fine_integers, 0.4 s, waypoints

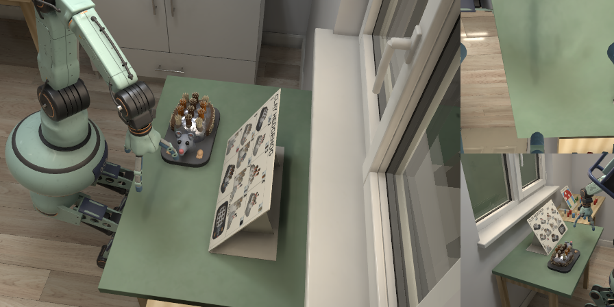R 277 -193 163, 0 0 -100, 84 -54 0, 142, tips 0 -82 147, 71 41 146, -71 41 147. Base. Camera 587 -961 1210, -6 62 -78, 99 13 2
27659,-19280,16312,-27590,-15005,-40,14210,0,-8240,14676,7098,4070,14638,-7074,4075,14693,0,0,0

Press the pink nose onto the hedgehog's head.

done
